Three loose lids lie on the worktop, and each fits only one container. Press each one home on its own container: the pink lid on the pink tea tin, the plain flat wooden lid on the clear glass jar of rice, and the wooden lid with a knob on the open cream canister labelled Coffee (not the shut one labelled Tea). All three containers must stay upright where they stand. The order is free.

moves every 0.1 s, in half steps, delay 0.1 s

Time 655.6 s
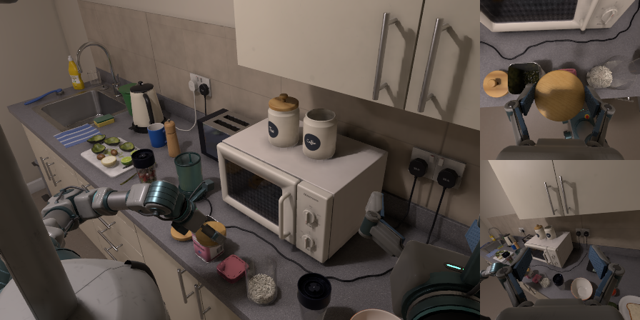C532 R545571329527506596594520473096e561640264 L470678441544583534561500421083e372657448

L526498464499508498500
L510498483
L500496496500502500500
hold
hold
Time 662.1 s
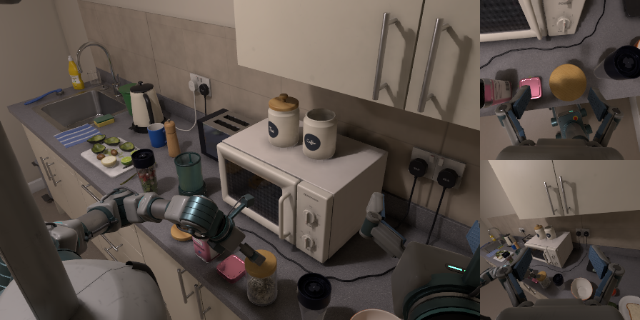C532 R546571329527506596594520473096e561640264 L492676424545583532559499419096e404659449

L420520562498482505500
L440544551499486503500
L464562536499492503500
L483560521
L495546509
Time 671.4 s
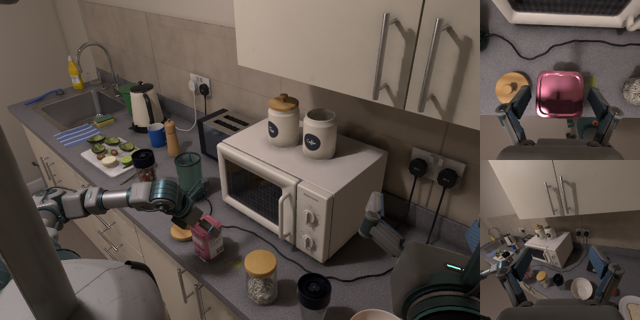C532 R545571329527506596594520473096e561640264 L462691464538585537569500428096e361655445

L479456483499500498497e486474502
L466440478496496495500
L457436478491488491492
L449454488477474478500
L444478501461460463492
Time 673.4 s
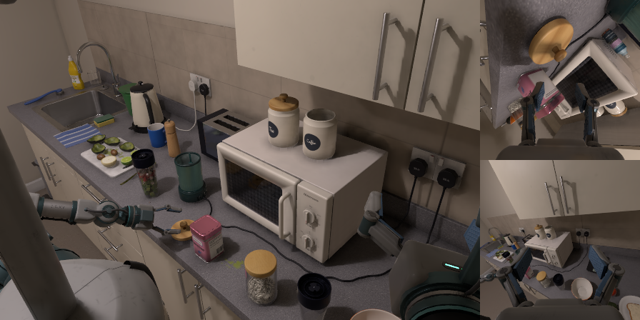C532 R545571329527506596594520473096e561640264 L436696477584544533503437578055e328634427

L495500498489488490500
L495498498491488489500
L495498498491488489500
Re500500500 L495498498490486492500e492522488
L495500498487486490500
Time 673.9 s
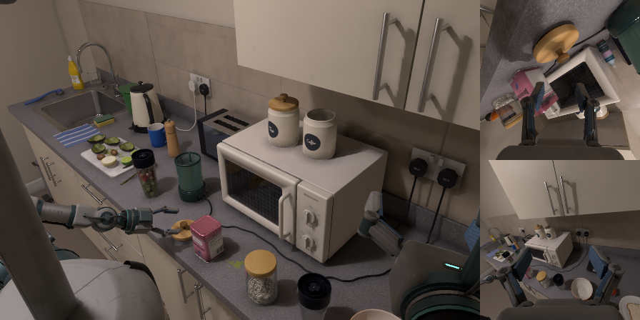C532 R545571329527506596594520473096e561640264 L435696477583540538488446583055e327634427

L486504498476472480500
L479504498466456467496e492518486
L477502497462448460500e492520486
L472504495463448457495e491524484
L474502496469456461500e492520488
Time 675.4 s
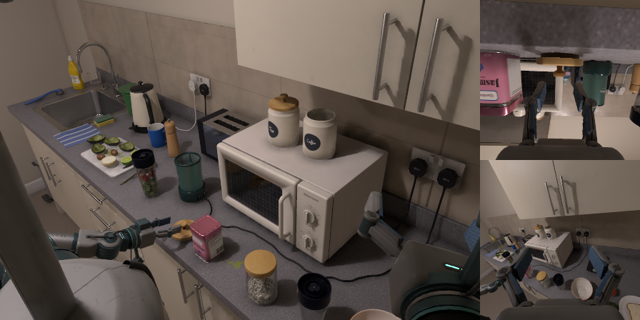C532 R545571329527506596594520473096e561640265 L432704481569527567431501572049e326652419

L522518521501500502500
L517512519
L515510515
L510506507
hold
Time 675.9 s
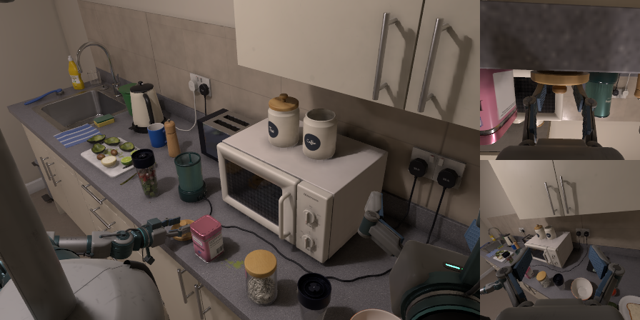C532 R545571329527506596594520473096e561640265 L438709487569528567431500572049e331663420

hold
L497496499500500500460
L497496499500500500460
L499496498500500500460
L499498498500500500461
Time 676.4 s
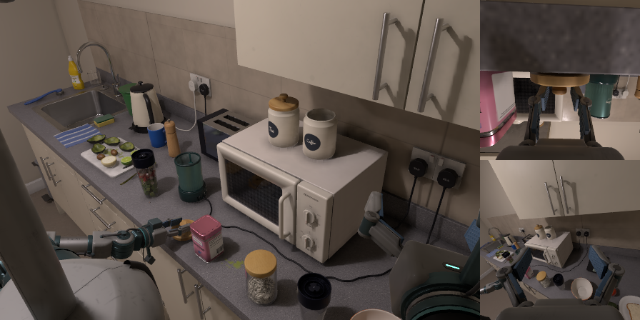C532 R545571329527506596594520473096e561640265 L438709487569528567431500572030e332663420

hold
hold
hold
hold
L497478499
L498456501
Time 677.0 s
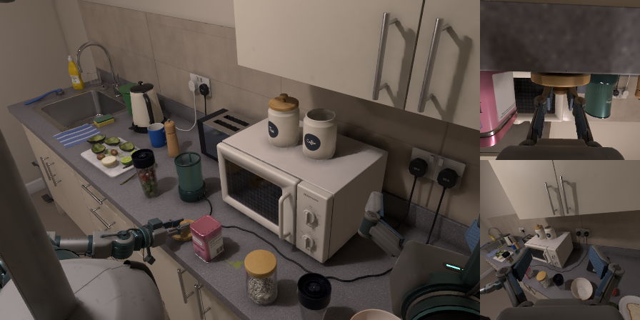C532 R545571329527506596594520473096e562640265 L438708487569528567431500572024e332664420

L499430503
L501414502
L503400503
L506394504
L507396506
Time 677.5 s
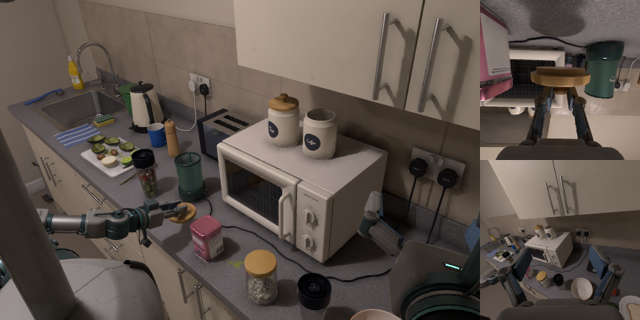C532 R545571329527506596594520473096e561640265 L438688487569528567431500572024e329648425

L508402507
L507418506
L504438505
L503464501
hold
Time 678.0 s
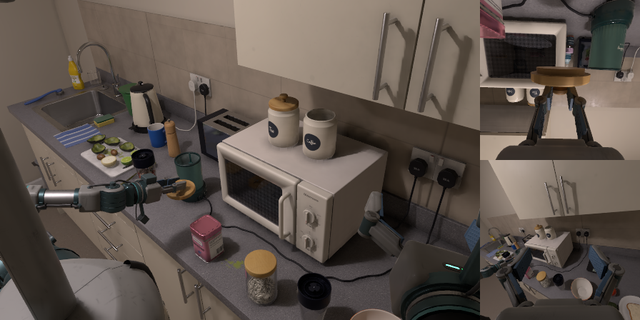C532 R545571329527506596594520473096e561640265 L440667489569528567431500572024e328634428

hold
hold
L512486497
L529472491
L548456485
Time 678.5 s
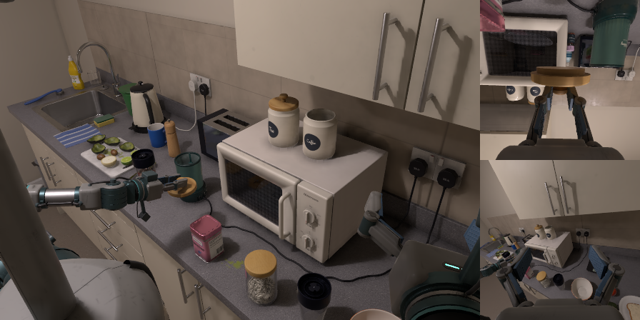C532 R545571329527506596594520473096e561640265 L442664489569527567431500572024e329635428

L565444479e551564532
L581432475e572566544
L590424471e598564552
L594422469e615550556
L593422472
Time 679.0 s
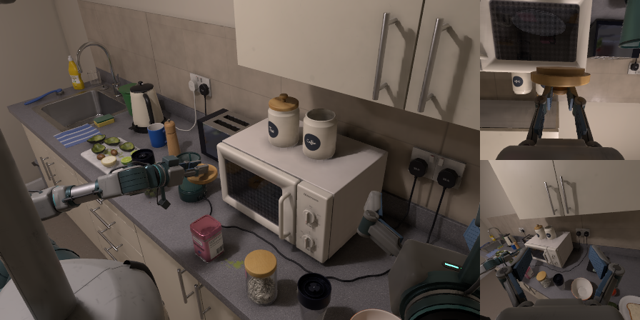C532 R545571330527506596594520472096e561640264 L462648483569528567431500572024e344651438

L592420474
L592422474
L595426477
L598428484
L601434494
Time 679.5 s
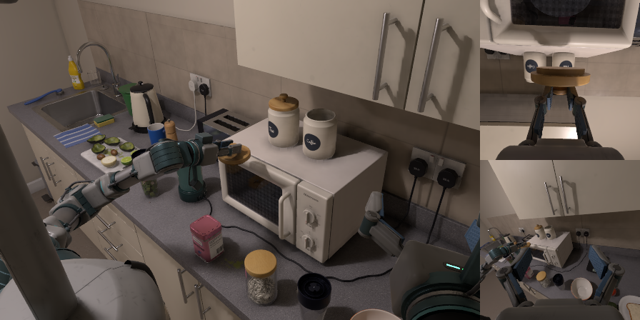C532 R545571329527506596594520472096e561640264 L488629477569528566431500572024e379656450

L601442501
L601450510e609460499
L599456515
L593464522
L585472528
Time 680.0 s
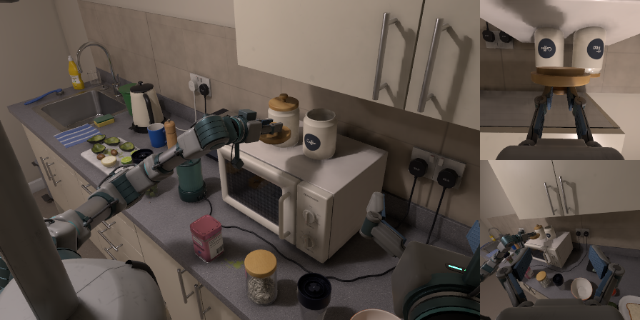C532 R546571329527506596594520472096e561640264 L517615478569528566431500572024e410646452

L566480525
L544486520
L519492513
hold
hold
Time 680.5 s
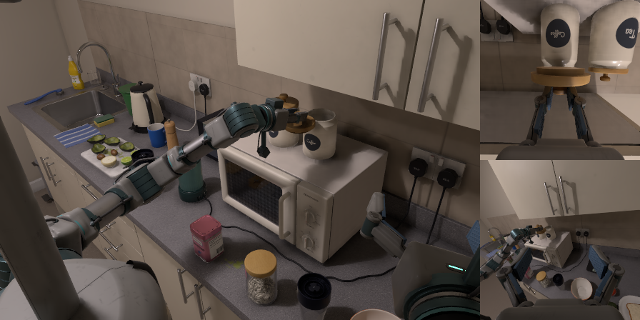C532 R546571329527506596594520473096e561640264 L531611483569528566431500572024e425640448

L493498503500498500500
hold
hold
hold
hold
L493498499
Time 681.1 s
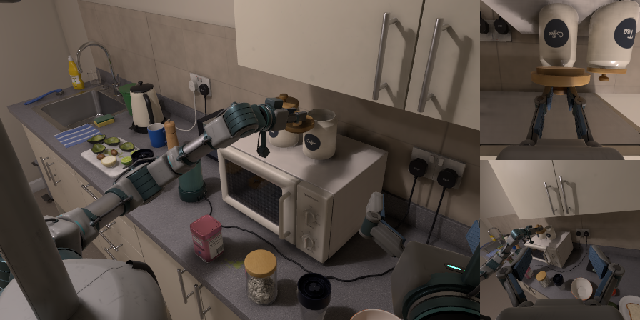C532 R545571329527506596594520473096e561640264 L531611483569528567430499572024e425640448

hold
L494496501
hold
hold
hold
L512494512
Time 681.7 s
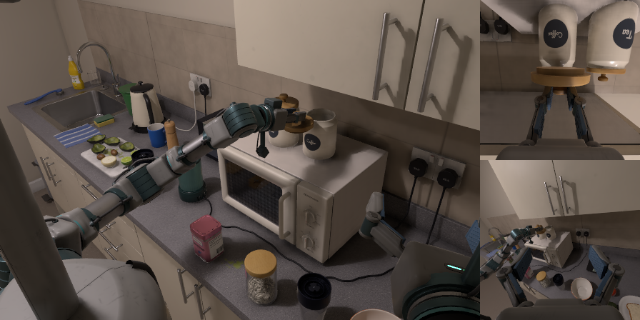C532 R545571329527506596594520473096e561640264 L531611483569528567430500572024e425640448

L529492526
L548488538
L558486546
L558486546
L552488542
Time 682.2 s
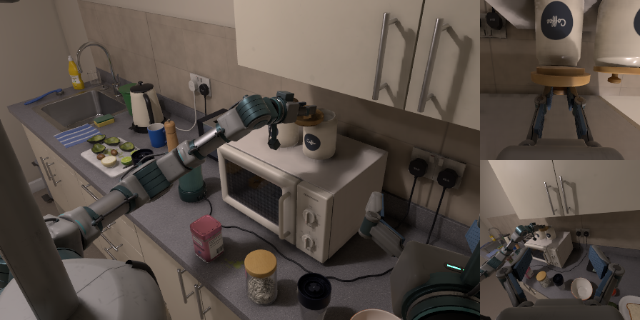C532 R545571329527506596594520472096e561640264 L540610491569529567430500572024e434635444

L537492534
L523496522
L509496511
hold
hold
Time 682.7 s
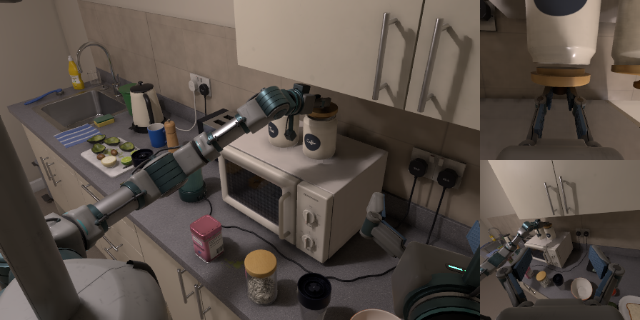C532 R546571329527506596594520473096e561640264 L551609500569528567430500572024e443627439

hold
L495500498
L494504496
L494506496
L495508498e500500500
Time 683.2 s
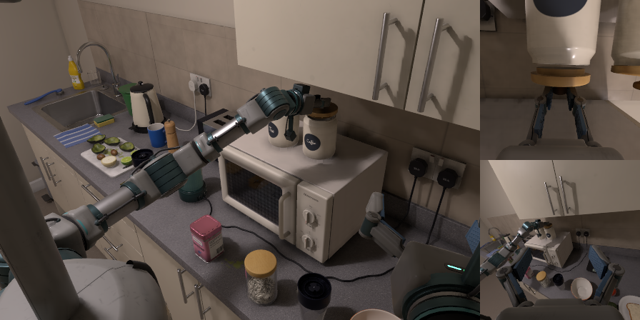C532 R545571329527506596594520473096e561639264 L550610499569528567430499572024e443628439

L496510500
L496512500
L496514500
L497514499498500501500
L498518501
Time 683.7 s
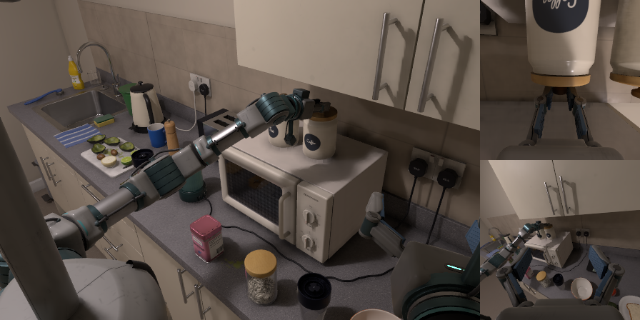C532 R545571329527506596594520473096e561640264 L550613499569527567430499572024e442630440

L498522501497500503500
L498522501
hold
L498522501495500504500
hold
L498520501
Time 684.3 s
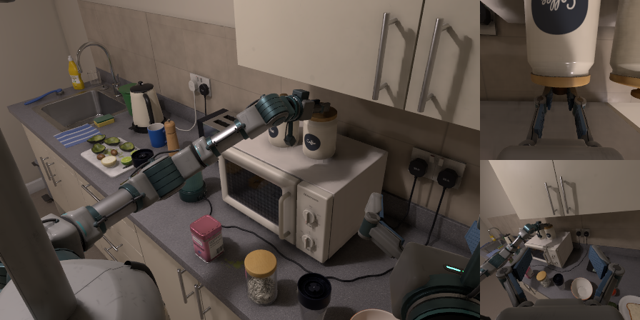C532 R545571329527506596594520473096e561640265 L550613500569527567431499572024e442630439

L497512499496500502500
L497502497
L497496497
L497490497498500501500
hold
hold
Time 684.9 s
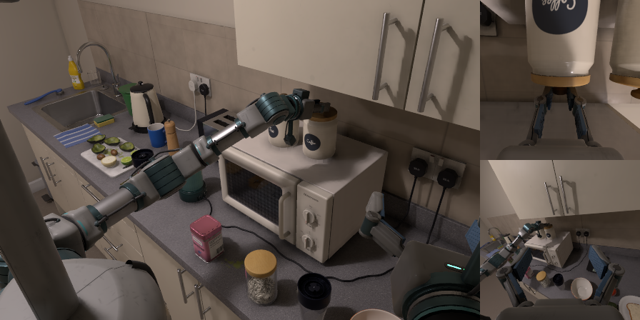C532 R545571329527506596594520473096e561640264 L550613500569528567431499572024e442629439

hold
L493490499
hold
hold
hold
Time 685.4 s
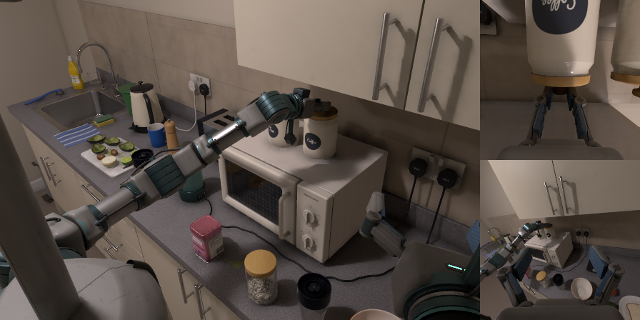C532 R546571329527506596594520473096e561639264 L551612500569528567431500572024e442629439

L495500498
L495504498502500499524
hold
hold
hold
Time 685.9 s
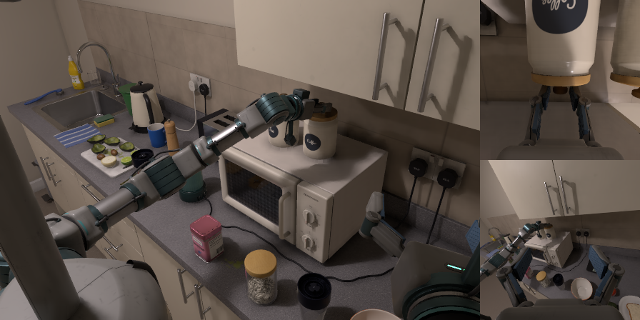C532 R545571329527506596594520473096e561639264 L550613499569527567431499572043e442630440

L496500500
hold
hold
hold
L480494485
L464492468500500500508
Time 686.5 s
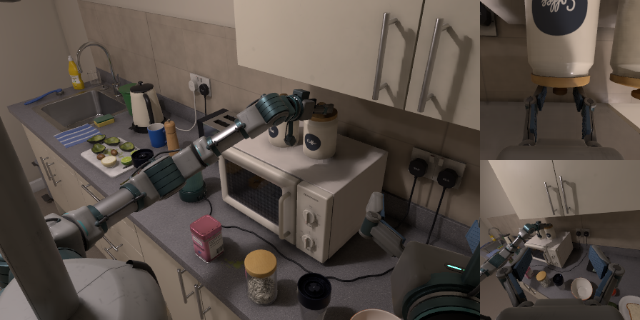C532 R545571329527506596594520473096e561640264 L550613499569528567431499572048e442630440

L446490454
L434490442500500500510e449530527
L426490432e446528526
L422492428498500501506e446528522
L422492428e453524517
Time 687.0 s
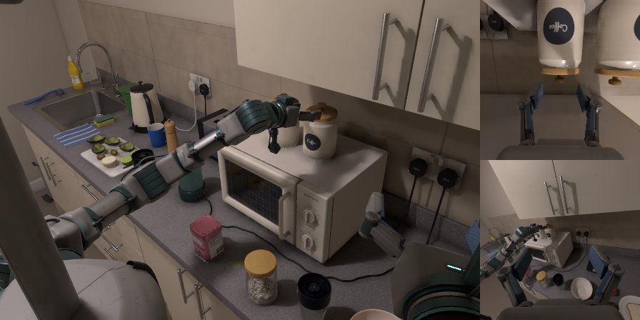C532 R545571329527506596594520473096e561640264 L537612486569527567431499572061e429638446

L427494430498500501503e460518514
L438496440e469512509
L452496456
L471496476
hold
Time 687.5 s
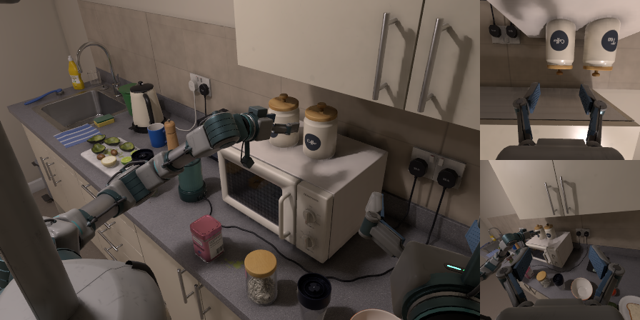C532 R545571329527506596594520473096e561640264 L520611470569527567431500572070e418643450

hold
hold
hold
L495496498
hold
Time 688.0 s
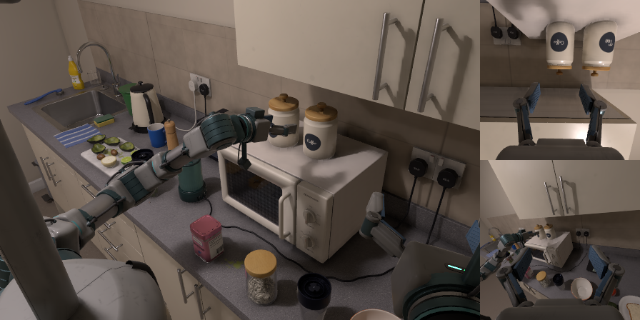C532 R545571329527506596594520473096e561640264 L519611469569528567431499572070e418643450

L495496498
hold
hold
hold
hold
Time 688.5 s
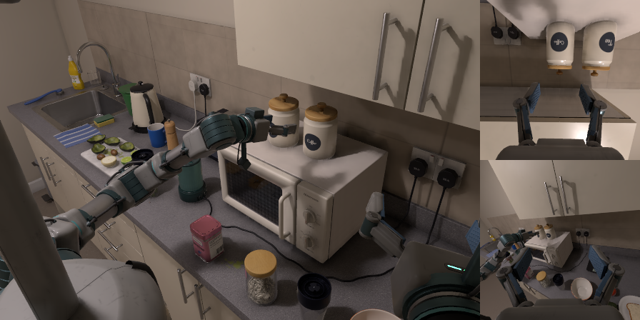C532 R545571329527506596594520473096e561640264 L519611469569528567431499572070e418643450

hold
hold
hold
hold
hold
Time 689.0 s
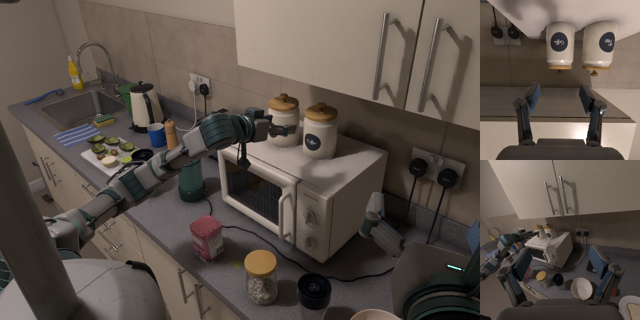C532 R545571329527506596594520473096e561640264 L519611469569528567431499572070e418643450

done
